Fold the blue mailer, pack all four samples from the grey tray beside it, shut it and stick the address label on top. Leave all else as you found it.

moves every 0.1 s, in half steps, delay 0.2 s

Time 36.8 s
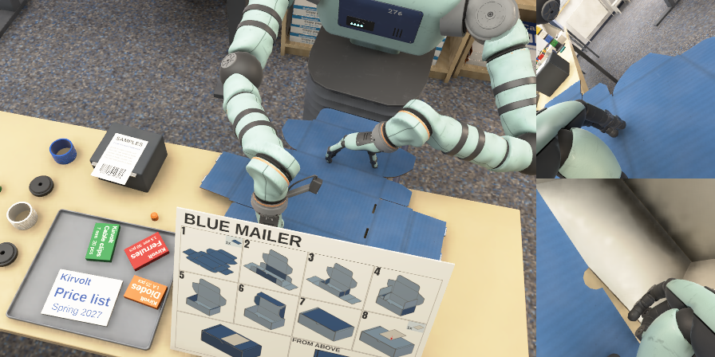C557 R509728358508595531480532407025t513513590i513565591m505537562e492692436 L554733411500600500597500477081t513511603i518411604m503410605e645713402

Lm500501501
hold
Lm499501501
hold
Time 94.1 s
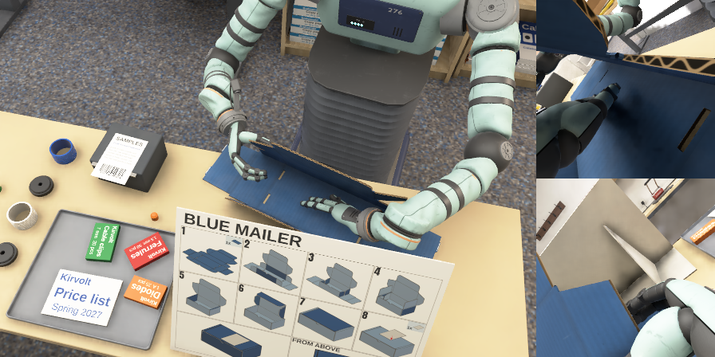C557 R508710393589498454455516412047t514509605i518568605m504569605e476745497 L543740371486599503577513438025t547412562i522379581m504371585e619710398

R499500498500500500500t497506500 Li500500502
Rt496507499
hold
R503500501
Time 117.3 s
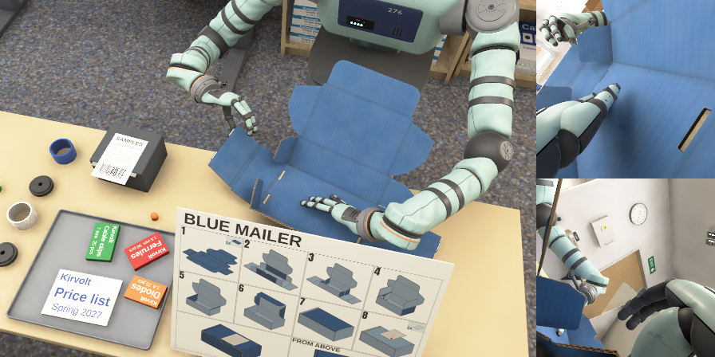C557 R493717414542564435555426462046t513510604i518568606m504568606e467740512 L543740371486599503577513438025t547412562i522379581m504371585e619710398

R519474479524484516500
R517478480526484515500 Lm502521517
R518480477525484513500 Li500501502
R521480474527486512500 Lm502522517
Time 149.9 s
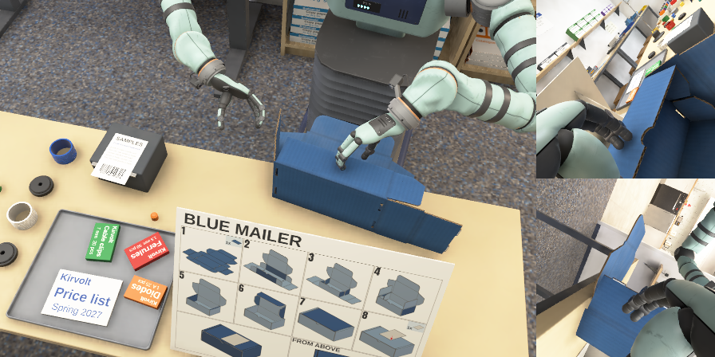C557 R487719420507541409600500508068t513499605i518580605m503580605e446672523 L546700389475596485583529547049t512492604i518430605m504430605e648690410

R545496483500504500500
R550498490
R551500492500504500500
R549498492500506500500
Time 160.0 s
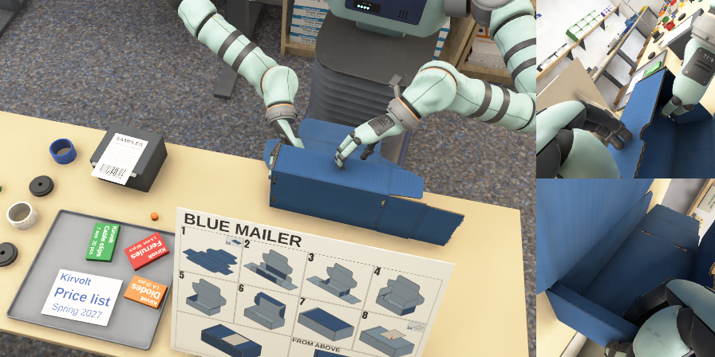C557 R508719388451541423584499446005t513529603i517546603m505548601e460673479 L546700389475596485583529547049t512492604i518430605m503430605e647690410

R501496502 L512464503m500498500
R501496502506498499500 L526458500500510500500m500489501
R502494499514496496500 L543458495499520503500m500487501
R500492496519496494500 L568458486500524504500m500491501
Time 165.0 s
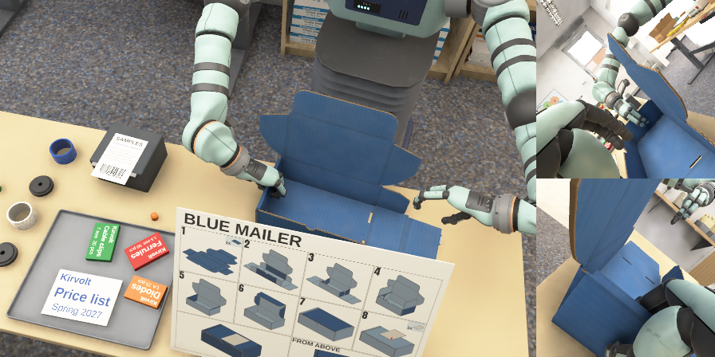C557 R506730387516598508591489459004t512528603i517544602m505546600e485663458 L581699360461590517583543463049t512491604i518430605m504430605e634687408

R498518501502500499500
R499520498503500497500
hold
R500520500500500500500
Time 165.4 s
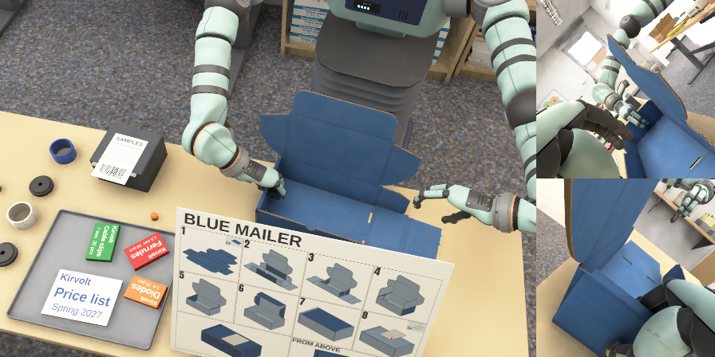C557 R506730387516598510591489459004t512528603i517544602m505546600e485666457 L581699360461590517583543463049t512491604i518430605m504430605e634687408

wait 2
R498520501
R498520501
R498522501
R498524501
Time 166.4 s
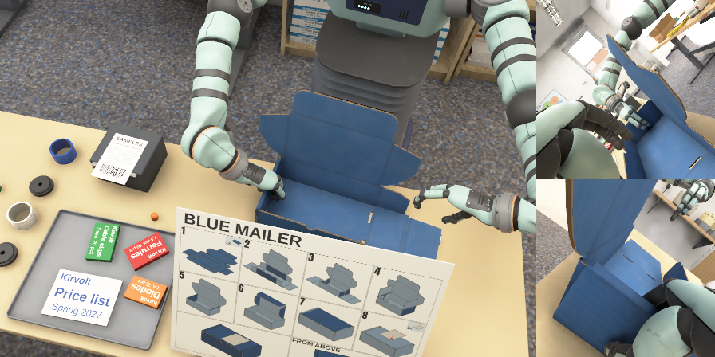C557 R505732386517598511590489459004t513529603i517545602m505546599e486668456 L582699360461590517583543463049t512491604i518430605m504430605e634687407

hold
hold
hold
R499522503
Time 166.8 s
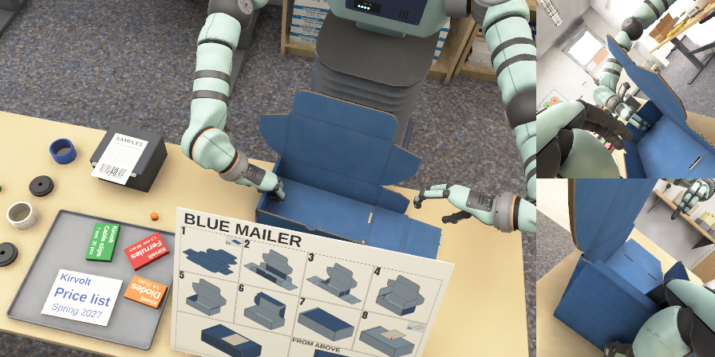C557 R505733386517598511590489459004t513529603i517545602m505546599e486669456 L582699360461590517583543463049t512491604i518430605m504430605e634687407

R498526501
R498528501
R499526503
R500524504
R499526503
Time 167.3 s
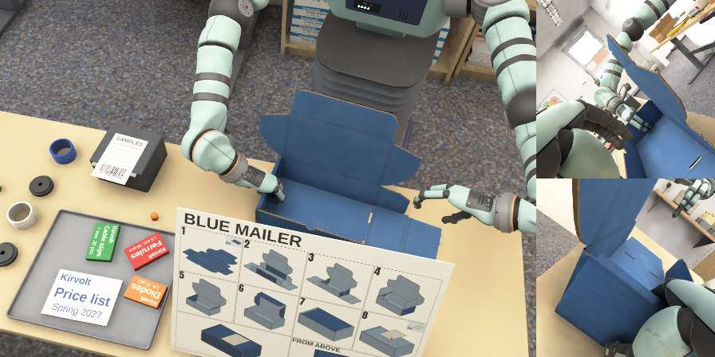C557 R505734386517598511590489459004t513529603i517545602m505546599e486670456 L581699360461590517583543463049t512491604i518430605m504430605e634687407

R499526503
hold
hold
R498522505491500504500
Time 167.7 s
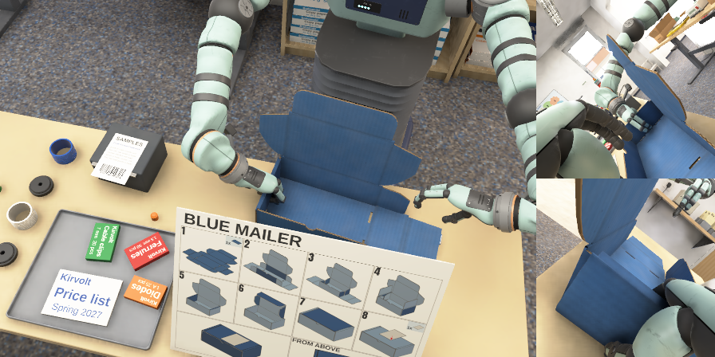C557 R505734386517598510590489459004t513529603i517545602m505546599e486670456 L582699360461590517583543463049t512491604i518430605m504430605e634687407

R499522507481500506500
R501520506478500505500
R500518504479500507500
R501518506477502508500
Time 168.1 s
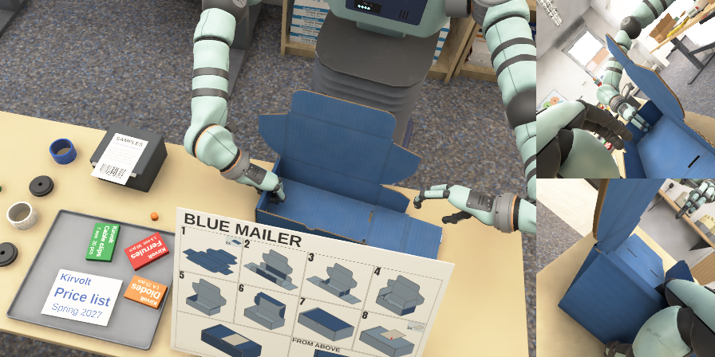C557 R505735386514599501591488460004t513529603i517545602m505546600e483667458 L582699360461590517582543463049t512491604i518430605m504430605e634687407

R501518506476502506500
R501516506476500506500
R501516506477500508500
R500516504477500508500
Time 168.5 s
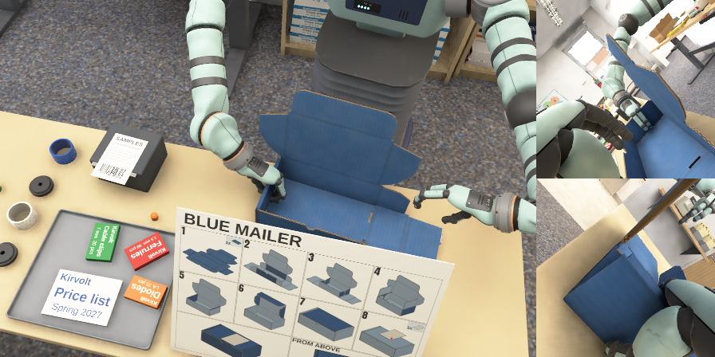C557 R505735386508598485591486461004t513529603i517545602m505547600e477661463 L581699360461590517583543463049t512491604i518430605m504430605e634687407

R500516504478500505500
R499516503486500504500
hold
hold
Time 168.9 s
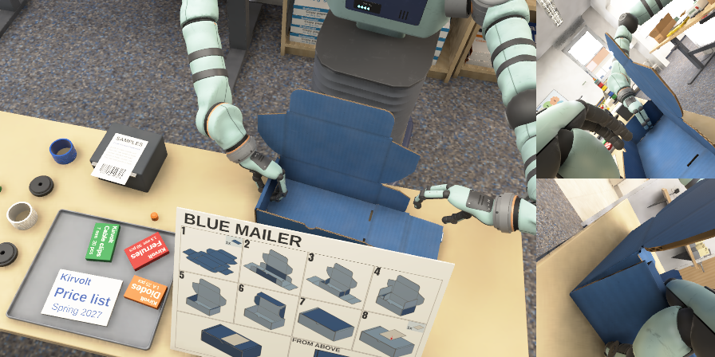C557 R505734386503595470591485462004t513529603i517545602m505546601e472660468 L581699360461590517583543463049t512491604i518430605m504430605e634687407

R498516501491500504500
R499518503485500506500
R501518502486500508500
R500518500484502509500
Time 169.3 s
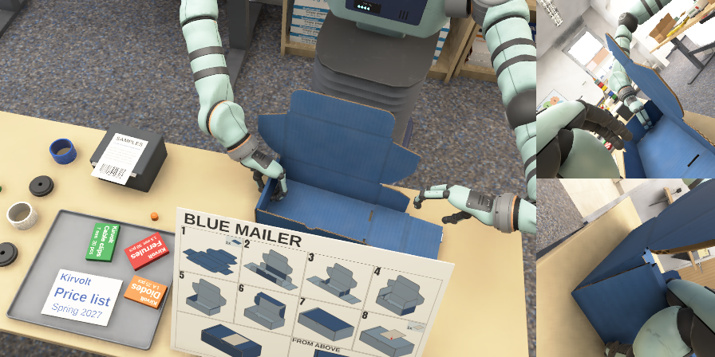C557 R505734386501594467592486463004t513529603i517545602m505546601e471659469 L582699360461590517583543463049t512491604i518430605m504430605e634687407

R498520501482502510500
R498520501484500509500
R498520501488500507500
hold
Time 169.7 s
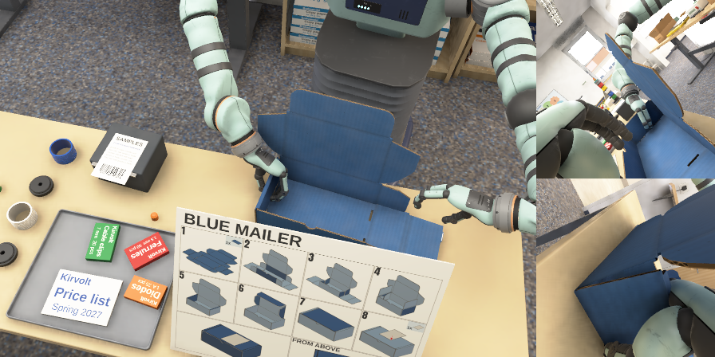C557 R505734386495591459592488462004t513528603i517544602m505546600e470658470 L582699360461590517583543463049t512491604i518430605m504430605e634687407

hold
R498522501491498504500
R498524501489498505500
R498526501487498505500
R500528500
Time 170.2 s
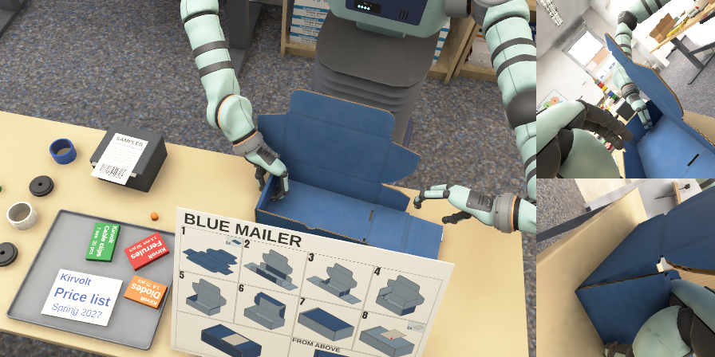C557 R505734386493591458592490462004t513528603i517544602m505546600e470657470 L582699360461590517583543463049t512491604i518430605m504430605e634687407

R500528500490500507500
R498530501488500507500
hold
hold
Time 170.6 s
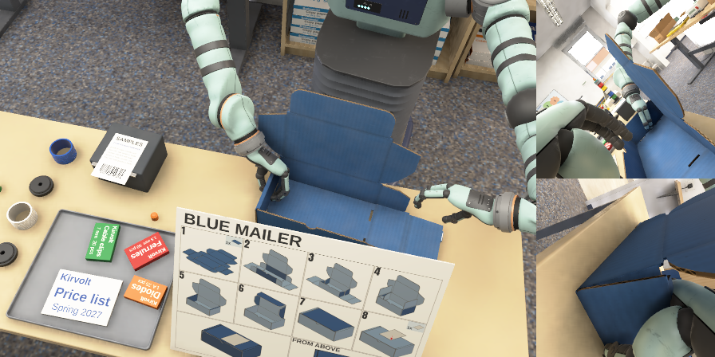C557 R505734386491590457592491461004t513527603i517544602m505545600e471657470 L582699360461590517583543463049t512491604i518430605m504430605e634687408

hold
R496530502486498504500
R496530502485498506500
R496530502485498506500
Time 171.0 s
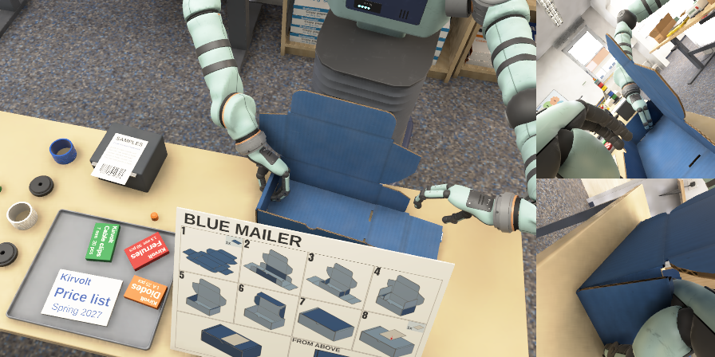C557 R506734386489589456592492461004t513527603i517543602m505545600e471656470 L582699360461590517583543463049t512491604i518430605m504430605e634687407

R499530503483498507500
R498530501482498508500
hold
R496532502484498504500
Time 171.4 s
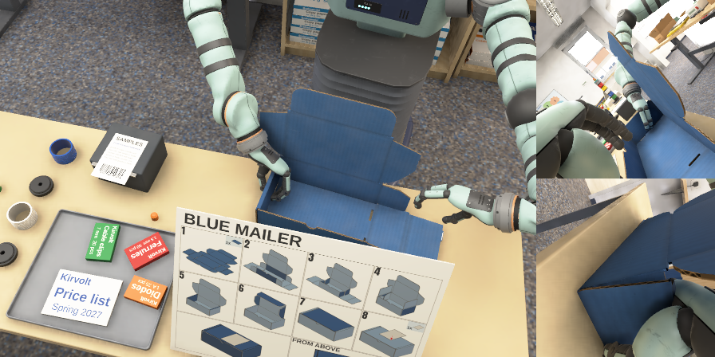C557 R506734386487588454592493461004t513527604i517543602m505545600e471656471 L582699360461590517582543463049t512491604i518430605m504430605e634687407

hold
hold
R497528499494496501500
R497524499501496497500
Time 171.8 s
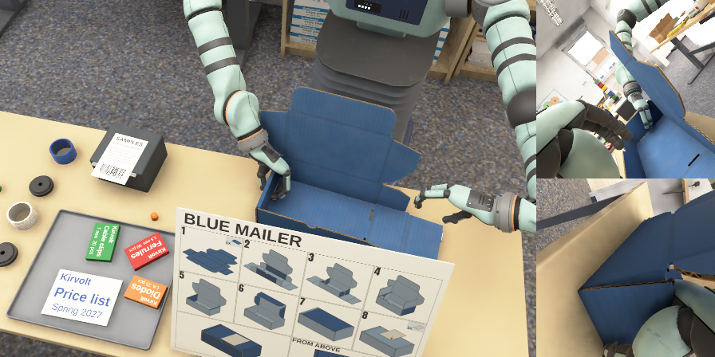C557 R506734386486587453592493461004t513527604i517543602m505545600e471656471 L582699360461590517583543463049t512491604i518430605m504430605e634687407

R497518499505496496500
R498516501508496492500
R496512500509498492500
R496508500514498492500
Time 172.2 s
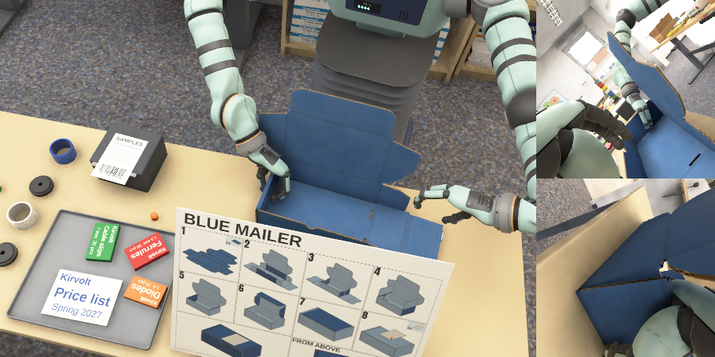C557 R506734386490591459592493462004t513527604i517543601m505545600e472655470 L581699360461590517583543463049t512491604i518430605m504430605e634687407

R497504499516496491500
R497502499514496492500
R498502501509498496500
R498502501504500498500
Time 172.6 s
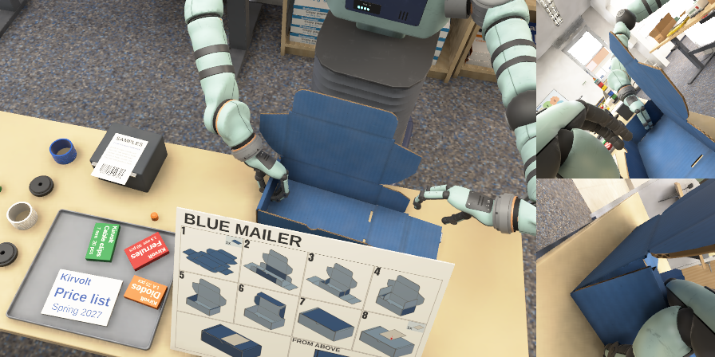C557 R506734386496595470593492463004t513527603i517544602m505545600e474656467 L581699360461590517583543463049t512491604i518430605m504430605e634687407

hold
R499502503
Rt500499500i500505501m500507503
Rt500499500i499509500m501512502
Rt500501500i498509499m502512500
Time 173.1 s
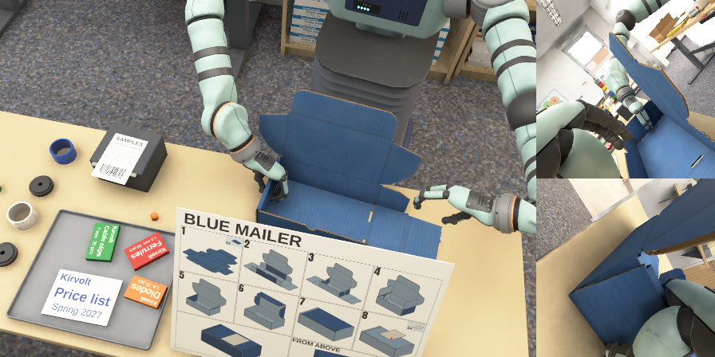C557 R505734386497596473593492463004t512528603i517544602m505545600e475656467 L581699360461590517583543463049t512491604i518430605m504430605e634687408

Rt500501500i498509499m501512500
Ri500509500m500506501
Ri501505501m500501501
Ri501501501
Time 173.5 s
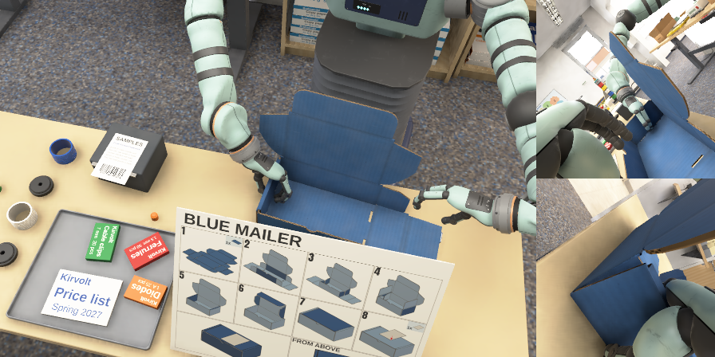C557 R505734386497596473593492463016t512527603i516553601m506558601e475656467 L581699360461590517583543463049t512491604i518430605m504430605e634687408

hold
hold
Rm500499500
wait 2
R504498498504500500500t501484501i501509503m498506503
R506496498509500501500t501475500i501514503m498511503
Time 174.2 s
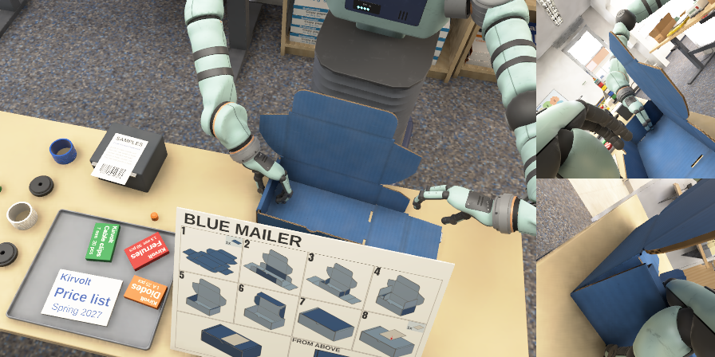C557 R505734386497596473593492463019t512527603i517557602m506560602e475656467 L581699360461590517583543463049t512491604i518430605m504430605e634688408

R506492498509498501500t502467499i501518502m498516502
R504490498510498502500t502466496i500517501m499517501
R504488500510498502500t501476496i500514500m500518500
R504488500510500502500t500493499i500511499m500514500
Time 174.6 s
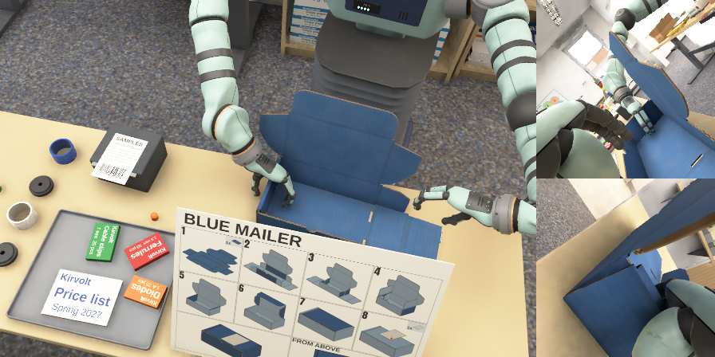C557 R506734385497598479593495463061t513500604i518574606m504573605e478655465 L581699360461590518583543463049t512491604i518430605m504430605e634688408

R506488499510500502500t499502501i500507498
R506488499510498502500t499505502
R506490499510498502500e517514484
R504492500510498502500
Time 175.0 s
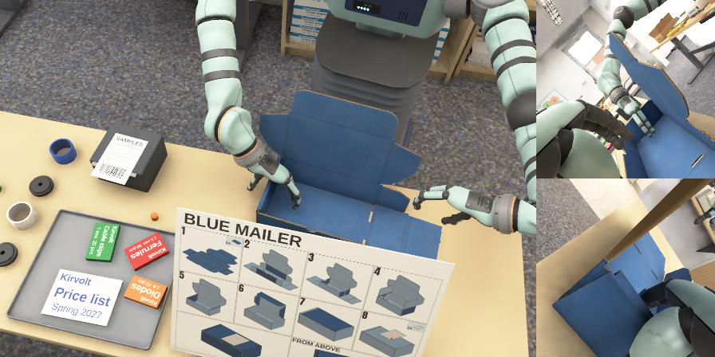C557 R507732385496599486593499464080t513486602i518588605m504589605e482654462 L581699360461590517583543463049t512491604i518430605m504430605e635688408

R503494501
hold
hold
hold
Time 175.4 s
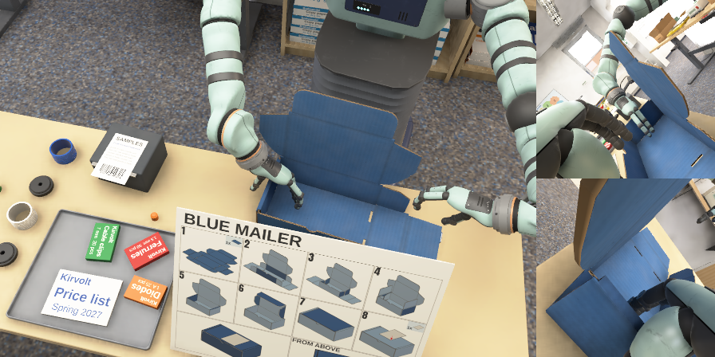C557 R508730384494600492594503465080t513489603i517585605m504590605e485654460 L581699360461590518583543463049t512491604i518430605m504430605e635688407

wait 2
R498498505
hold
R500498504
hold
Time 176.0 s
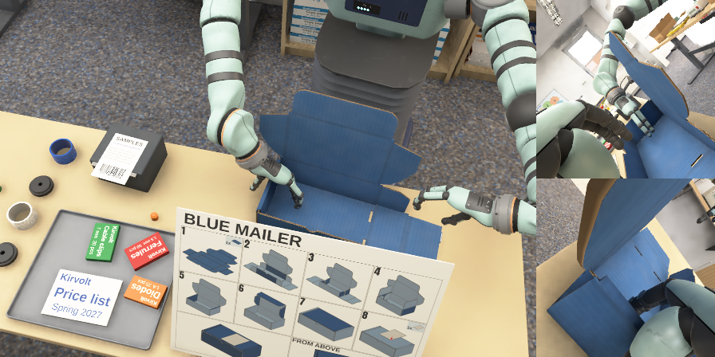C557 R508730385494599492594503465080t513489603i517585605m504590605e485654460 L581699360461590518583543463049t512491604i518430605m504430605e635688407

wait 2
R501498506 B501500500
R502498510 B503500500
R504498514 B505500500
R504498516 B507500500
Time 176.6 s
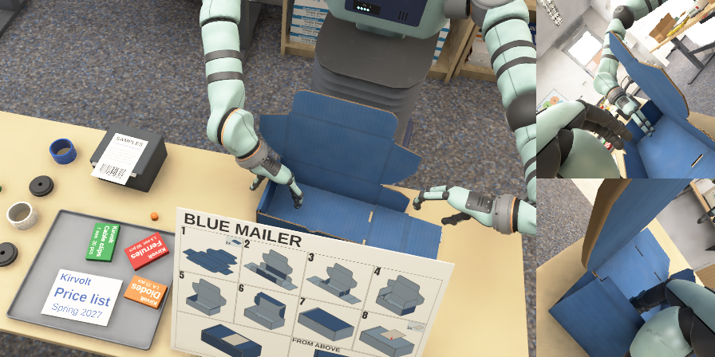C557 R508730385494599492594503465080t513489603i517585605m504590605e484654460 L581699360461590517583543463049t512491604i518430605m504430605e635688407

R506498519 B510500500
R508496523 B512500500
R509496527 B513500500
R510498528 B513500500
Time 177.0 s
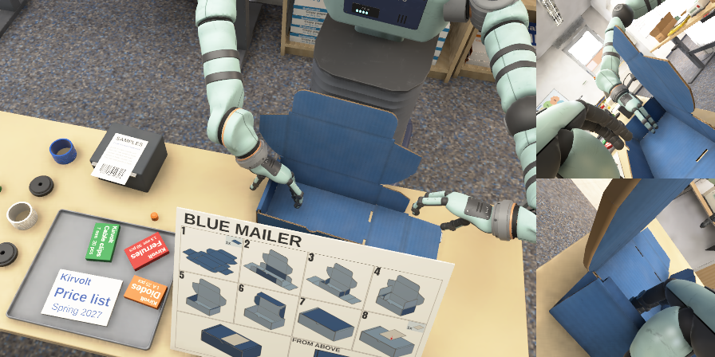C557 R508730385494599491594503465080t513489603i517585605m504590605e482652459 L580699356461590517583543463049t512491604i518430605m504430605e633688404

R511496530 B514500500
R511496532 B515500500
R510498533 B516500500
R510498533 B516500500
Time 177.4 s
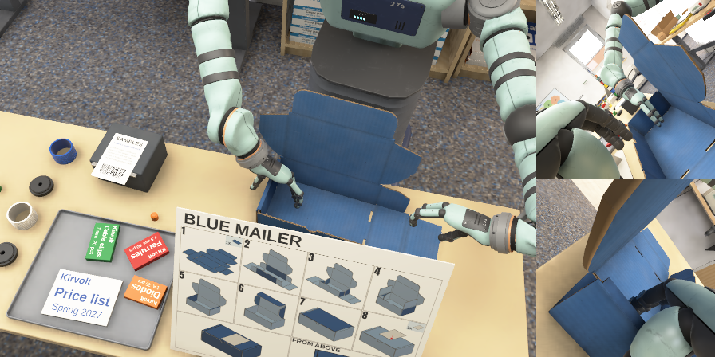C557 R508730385494599491594502465080t513489603i517585605m504590605e478648457 L578699351461590517583543463049t512491604i518430605m504430605e631688399

R511498530 B515500500
R511496530 B514500500
R510494528 B513500500
R508496525 B512500500
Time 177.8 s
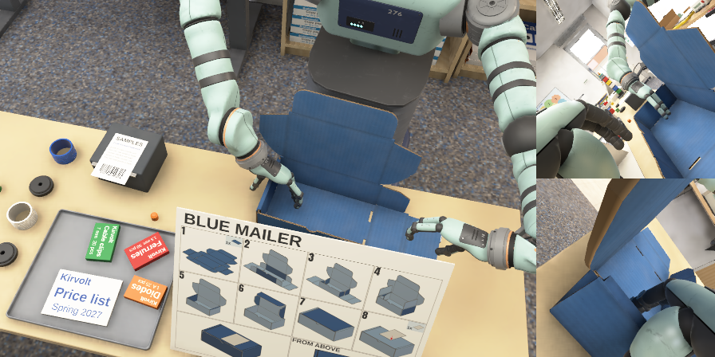C557 R508731385494599491594502465080t513489603i517585605m504590605e473645454 L575699344461590518583543463049t512491604i518430605m504430605e629688392

R507498521 B510500500
R506498519 B509500500
R504496516 B507500500
R502496510 B504500500
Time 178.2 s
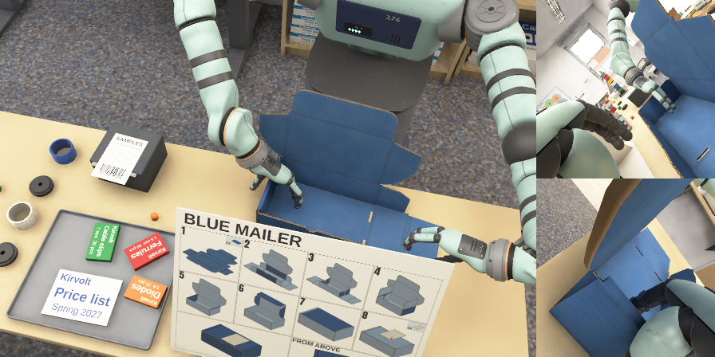C557 R508731385494599491594502465080t513489603i517585605m504590605e470643451 L574699339461590518583543463049t512491604i518430605m504430605e627688388

R503496507 B502500500
hold
hold
hold
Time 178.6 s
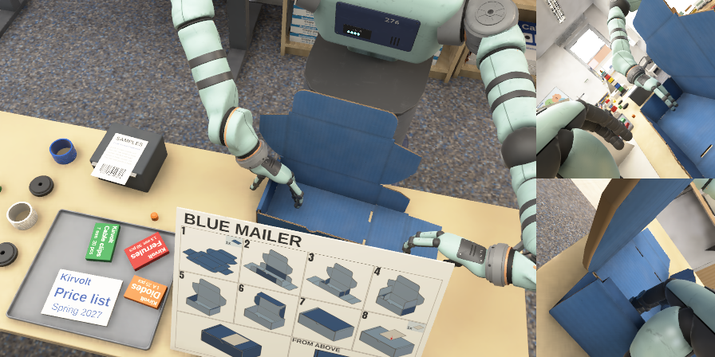C557 R508730385494599492594502465080t513489603i517585605m504590605e469642450 L573699338461590517583543463049t512491604i518430605m504430605e627688385

R498502501502500499500 L496518506500498500500t500495500i500504500m500503500
R496504502503500501500 L492540506500496500500t500494500i500505500m500505500
R496506502503500501500 L490544507500494500500t500494500i500505500
R496504502504500500500 L489540509498494501500t500496500i500505500m500505500
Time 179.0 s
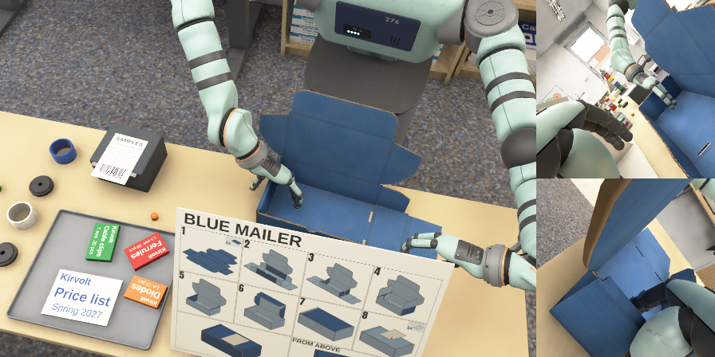C557 R508731385494600493594503465080t513489603i517585605m504590605e469642450 L573703338461590517583543464045t512489604i518432605m504432605e627689386

R496504502504498500500 L487540510498494501500t500496500i500505500m500505500
R498504501503498501500 L486538508500494500500i500505500m500505500
R499506503503500503500 L486536508500494500500t500497500i500505500m500505500
R498506501505500502500 L488536507t500497500i500505500m500505500
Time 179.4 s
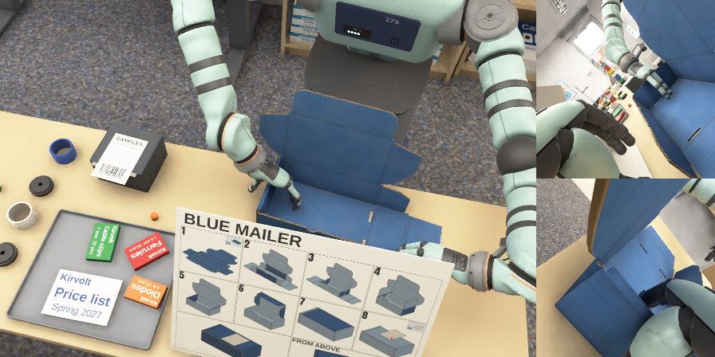C557 R507733385494600496594504466080t513489603i517585605m504590605e470643449 L570712339460590515585543468033t513484604i518439605m504438605e629698387

R498506501 L486534508500496500500t500496500i500505500m500505500
R499508503 L484534509t500496500i500505500m500505500
R499512503m499499500 L484530509t500496500i500505500m500505500
R501514502i501505498 L486528508t500496500i500505500m500505500
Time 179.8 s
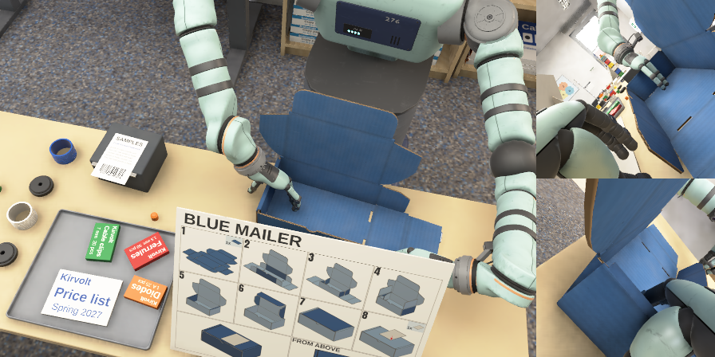C557 R506733385494600498594505466080t513489603i517585605m504590605e471644447 L567721340460591514586542471023t513480604i518445605m504444605e628704389

R500514500 L490520507t500496500i500505500m500505500
R498516501i501506498m500499502 L494512507t500496500i500505500m500505500
Ri501506498 L501504517t500496500i500505500m500505500
Ri501506498 L507500527t500496500i500505500m500505500
